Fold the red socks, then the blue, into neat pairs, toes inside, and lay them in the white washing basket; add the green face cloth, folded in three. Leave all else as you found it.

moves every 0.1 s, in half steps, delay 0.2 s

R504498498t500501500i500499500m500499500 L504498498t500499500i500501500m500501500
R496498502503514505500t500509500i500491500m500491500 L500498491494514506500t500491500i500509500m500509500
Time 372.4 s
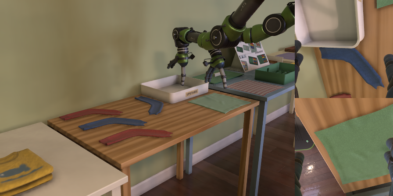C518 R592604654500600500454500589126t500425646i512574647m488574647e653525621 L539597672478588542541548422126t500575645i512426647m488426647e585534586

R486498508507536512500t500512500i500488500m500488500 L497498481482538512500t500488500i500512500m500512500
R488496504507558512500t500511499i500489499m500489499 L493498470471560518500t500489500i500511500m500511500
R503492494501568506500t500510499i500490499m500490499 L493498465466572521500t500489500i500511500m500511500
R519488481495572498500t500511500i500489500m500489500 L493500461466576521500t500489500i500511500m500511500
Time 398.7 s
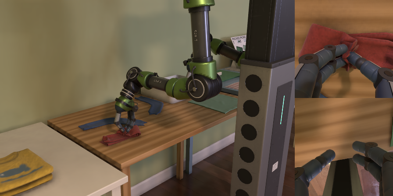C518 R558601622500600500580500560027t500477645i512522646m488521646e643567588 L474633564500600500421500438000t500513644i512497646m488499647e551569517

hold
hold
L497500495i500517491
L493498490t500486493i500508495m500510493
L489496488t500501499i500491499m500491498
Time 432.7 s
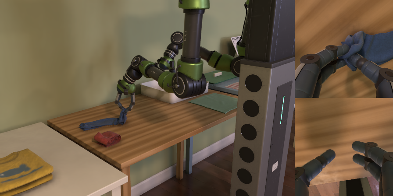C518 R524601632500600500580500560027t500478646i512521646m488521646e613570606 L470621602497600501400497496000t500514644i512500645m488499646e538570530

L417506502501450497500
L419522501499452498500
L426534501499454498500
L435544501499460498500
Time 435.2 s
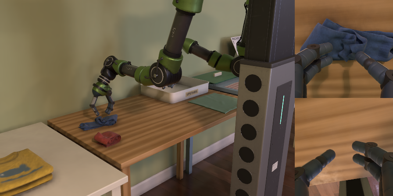C518 R524601632500600500580500560027t500478646i512521646m488521646e613570606 L446624603499600499417498444035t500527646i512474646m488475646e520565549

hold
hold
hold
hold
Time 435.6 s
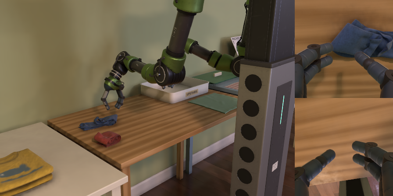C518 R524601632500600500580500560027t500478646i512521646m488521646e613570606 L456621611495600497419494442034t500526646i512475646m488475646e522565552

hold
L502498499
hold
L500498500
hold
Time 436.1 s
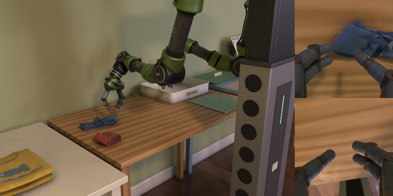C518 R524601632500600500580500560027t500478646i512521646m488521646e613570606 L456621610496600497419494442034t500526646i512475646m488475646e522565552

hold
hold
L508522502500502500500t500499499
L513544507i500501500m500501500
L515560508500504500500
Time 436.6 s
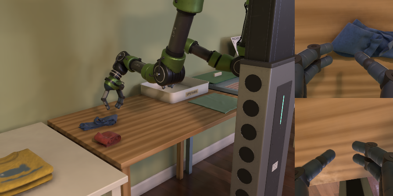C518 R524601632500600500580500560027t500478646i512521646m488521646e613570606 L456621611496600497419494442034t500526646i512475646m488475646e522565552

L515560508
L512554505
L508546502
L504540500
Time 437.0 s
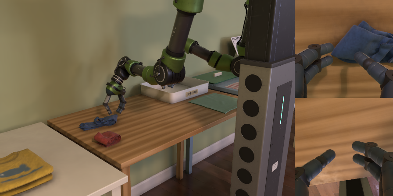C518 R524601632500600500580500560027t500478646i512521646m488521646e613570606 L458630612496600496418494443032t500525645i512476646m488476646e523565553

L504534498
L502522499
L502512499t500501501
hold
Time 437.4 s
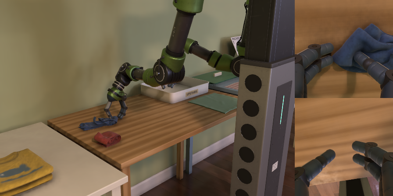C518 R524601632500600500580500560027t500478646i512521646m488521646e613570606 L458637612495600496418494443032t500525645i512476646m488476646e522564554

Lt500498500i500503500m500503500
Lt500494499i500505499m500505499
hold
Lm500503499
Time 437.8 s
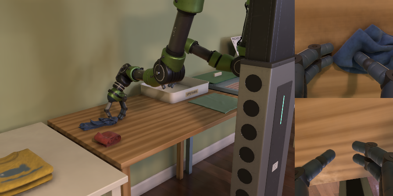C518 R524601632500600500580500560027t500478646i512521646m488521646e613570606 L458637612495600496418493443030t500525644i512477646m488477646e522564554

Lt500489497i500508498m500508498
L503508496t500481493i500514495m500514495
L500506496t500480492i500516495m500516495
Lt500485494i500512496m500513496
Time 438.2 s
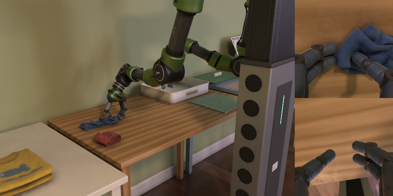C518 R524601632500600500580500560027t500478646i512521646m488521646e613570606 L458637612495600496418493443016t500517642i512484644m488483645e522564554

L498502496t500489496i500510497m500511496
L499502494t500489496m500511496
L497502495t500488496i500510497m500512496
L497504495i500511496
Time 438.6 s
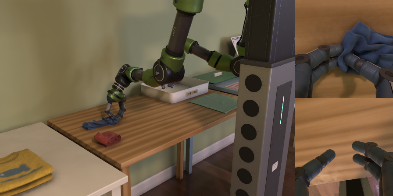C518 R524601632500600500580500560027t500478646i512521646m488521646e613570606 L458638612495600497418494443000t500507639i512491643m488490643e522564554

L497504495t500488495m500513495
L496504493t500487494i500513495m500514494
L496504493
L496504493
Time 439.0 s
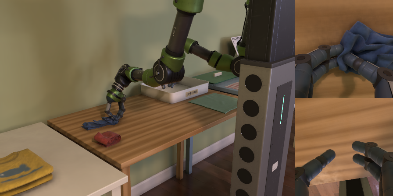C518 R524601632500600500580500560027t500478646i512521646m488521646e613570606 L457637612495600497418494443000t500506640i512491644m488490644e522564554

L496504493
L496504493m500515494
L496504493
L496504493
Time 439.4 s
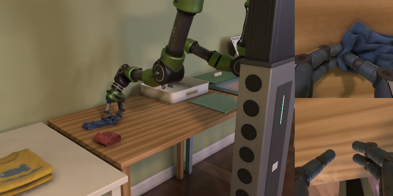C518 R524601632500600500580500560027t500478646i512521646m488521646e613570606 L456637611495600497418494443000t500506640i512491644m488490644e521564554

hold
Li500513494
L496494493
L494480489
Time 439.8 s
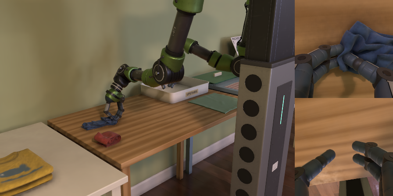C518 R524601632500600500580500560027t500478646i512521646m488521646e613570606 L456637611495600497418494443000t500506640i512491644m488490644e521564554

L485460485502500499500
L478442480t500486493i500513494
L469432476
L462430471501500497500
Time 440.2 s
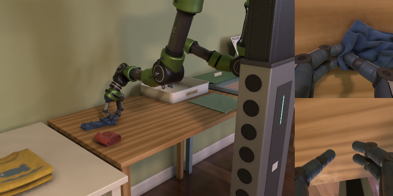C518 R524601632500600500580500560027t500478646i512521646m488521646e613570606 L454634610496600497418495443000t500507641i512492644m488491644e521565552

L455436467m500514494
L449442464i500513494
L444454460501500497500
L440466455
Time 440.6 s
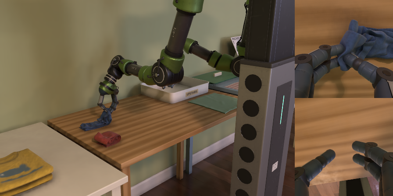C518 R524601632500600500580500560027t500478646i512521646m488521646e613570606 L448623605497600498418496443000t500506641i512492644m488491644e520565550

L436482453
L436498453502500499500
L437516454502500499500
L441532457
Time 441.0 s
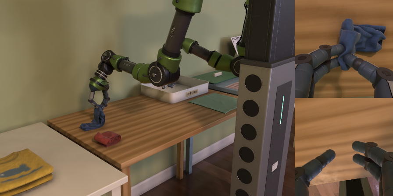C518 R524601632500600500580500560027t500478646i512521646m488521646e613570606 L438618598499600498418498443000t500506641i512492644m488491645e515564549

L449544464502500499500
L458552468
L469550476
L479546482500500500500
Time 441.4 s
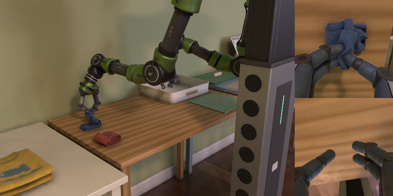C518 R524601632500600500580500560027t500478646i512521646m488521646e613570606 L428624592500600499418500443000t500506641i512492644m488491645e511563549

L490532490
L495518496
hold
hold
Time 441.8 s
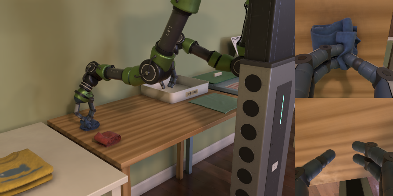C518 R524601632500600500580500560027t500478646i512521646m488521646e613570606 L425631589500600499418500443000t500506641i512492644m488491645e508562549

hold
L498498496
L494498492t500491495i500509496m500510495
L490494490t500505501i500496500m500497499
L488488491t500519504i500484502m500484502
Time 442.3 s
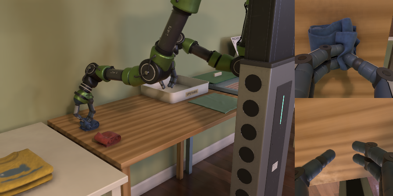C518 R524601632500600500580500560027t500478646i512521646m488521646e613570606 L424631589500600499418500443000t500506641i512492644m488491645e508562549

L491472491t500522504i500481502m500481502
L494454492500496500500t500519503i500484502m500483502
L499448489500482500500t500508501i500492501m500492501
L506450486500464500500
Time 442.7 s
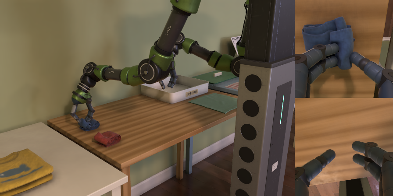C518 R524601632500600500580500560027t500478646i512521646m488521646e613570606 L422629587500600500418500443031t500525645i512477646m488477646e507561549

L513464482501438502500
L518480479503416501500t500499500m500501500
L516492480505400504500
L510498481508394507500
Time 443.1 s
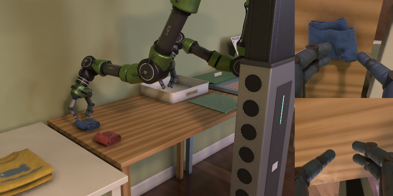C518 R524601632500600500580500560027t500478646i512521646m488521646e613570606 L423622585500600500432500426040t500530645i512472646m488472647e506561550

L498502488513390511500
L487506493520390516500
L471506502529390521500
L462506505536392524500
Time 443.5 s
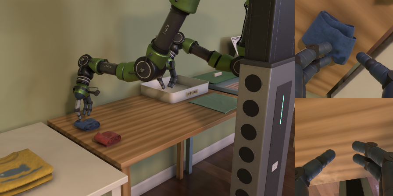C518 R524601632500600500580500560027t500478646i512521646m488521646e613570606 L424622583494600505485504401039t500529645i512472646m488472647e502559551

L458506502539392522500
L462504498539392518500
L467502490542394514500
L475500484541396510500
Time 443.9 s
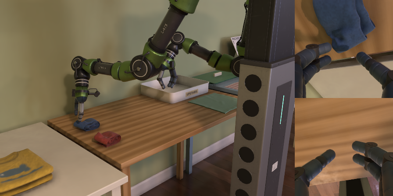C518 R524601632500600500580500560027t500478646i512521646m488521646e613570606 L417623584475596514542524413039t500529645i512472646m488472647e499558549

L489498474542396502500
L503496464541398496500
L523496454536398487500
L539496450533398480500
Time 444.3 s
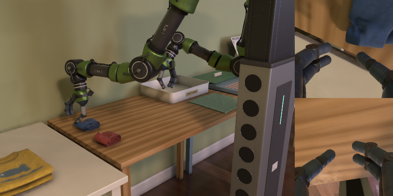C518 R524601632500600500580500560027t500478646i512521646m488521646e613570606 L413624581461591517580542458039t500529645i512472646m488472647e500559543

L558496444528398471500
L573494442525396466500
L584492441523396463500
L592492444519394460500
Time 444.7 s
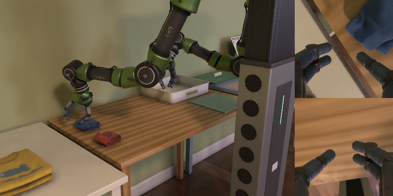C518 R524601632500600500580500560027t500478646i512521646m488521646e613570606 L419623573463592511592535517039t500529645i512472646m488472647e507564536

L608490444512392455500
L618490446507392449500
L602492452508390460500
L574494460506390474500
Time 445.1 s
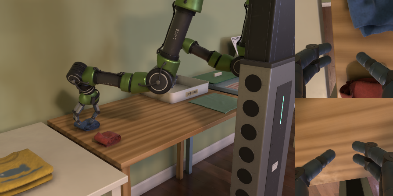C518 R524601632500600500580500560027t500478646i512521646m488521646e613570606 L434622563481598503571511570039t500529645i512472646m488472647e519568530

L558496464505390484500
L554496466501390486500
L551498468501390490500
L543498470502390495500
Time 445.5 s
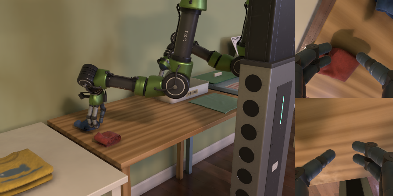C518 R524601632500600500580500560027t500478646i512521646m488521646e613570606 L447621557496600500518501598039t500529645i512472646m488472647e533570527

L536498469502390499500
L531498472500396500500
L521498480501424502500
hold
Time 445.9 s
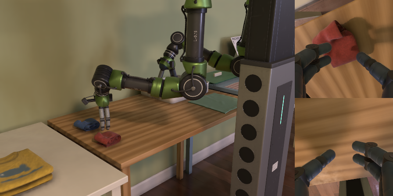C518 R524601632500600500580500560027t500478646i512521646m488521646e613570606 L454621551501600500457500590039t500529645i512472646m488472647e548570525

hold
hold
hold
hold
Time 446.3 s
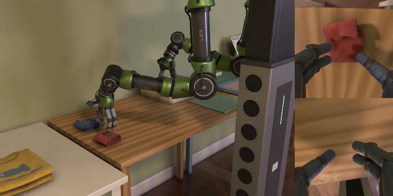C518 R524601632500600500580500560027t500478646i512521646m488521646e613570606 L456621550500600500436500577039t500529645i512472646m488472647e553570524

L502500499t500509500i500491500m500491500
L502502499t500517500i500483500m500483500
L502506499t500524500i500476500m500476500
L502510499t500526500i500473500m500473500
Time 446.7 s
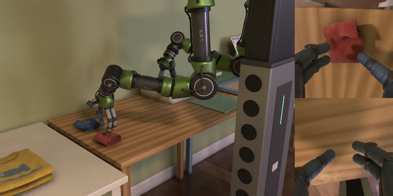C518 R524601632500600500580500560027t500478646i512521646m488521646e613570606 L456621550500600500436500577055t500537645i512465647m488465647e553570524

L503522501t500523500i500477500m500478500
L504534503m500485499
L504548503
L502554504
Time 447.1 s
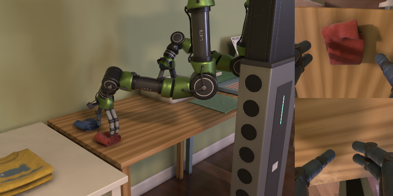C518 R524601632500600500580500560027t500478646i512521646m488521646e613570606 L456625550500600500436500577112t500565646i512436647m488437647e553570524

L502552504
L501544502
L503538501
L502532499500498500500
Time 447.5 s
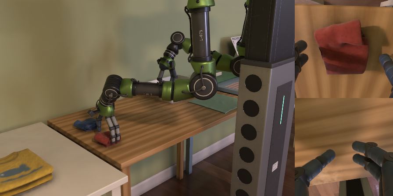C518 R524601632500600500580500560027t500478646i512521646m488521646e613570606 L456633550500600500436500577116t500567645i512435647m488434647e552570524

L504522498
L502512499
hold
hold
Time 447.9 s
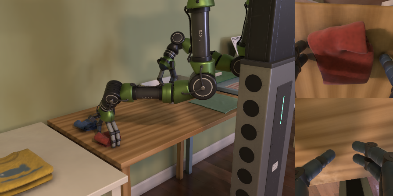C518 R524601632500600500580500560027t500478646i512521646m488521646e613570606 L456637550500600500435500576116t500567645i512435647m488434647e552570524

L502498499
hold
Lt500491500i500507500m500509500
Lt500488500i500511500m500512500
Lt500488500i500511500m500512500
Lt500489500i500511500m500512500
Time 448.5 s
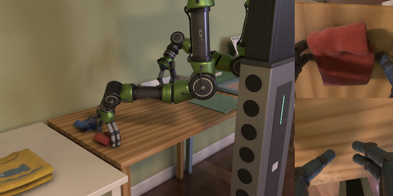C518 R524601632500600500580500560027t500478646i512521646m488521646e613570606 L456638550500600500435500576102t500560646i512440647m488441647e552570524

Lt500488500i500511500m500512500
Lt500488500i500511500m500512500
Lt500488500i500512500m500512500
Lt500488500i500512500m500512500
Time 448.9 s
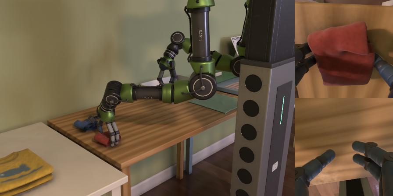C518 R524601632500600500580500560027t500478646i512521646m488521646e613570606 L456638550500600500435500576075t500546646i512452647m488455647e552570524

Lt500488500i500512500m500512500
Lt500488500i500512500m500512500
Lt500488500i500512500m500512500
L502500499t500487500i500512500m500512500
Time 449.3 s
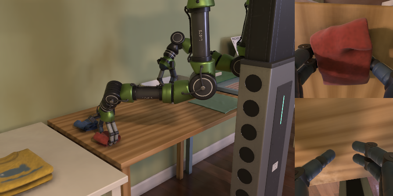C518 R524601632500600500580500560027t500478646i512521646m488521646e613570606 L456637550500600500435500576048t500532646i512465647m488469647e552570524

Lt500487500i500512500m500512500
L502500499t500487500i500513500m500512500
Lt500494500i500513500m500506500
Lt500494500i500508500m500506500
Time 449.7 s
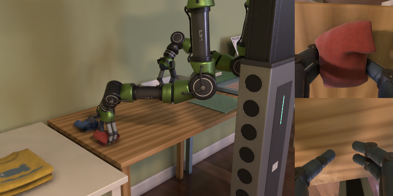C518 R524601632500600500580500560027t500478646i512521646m488521646e613570606 L456637550500600500435500576020t500518646i512479647m488482647e552570524

Lt500496499i500506499m500505499
L504500498t500492497i500504498m500506498
Lt500484493i500511495m500512495
L502498499t500481491i500514494m500515494
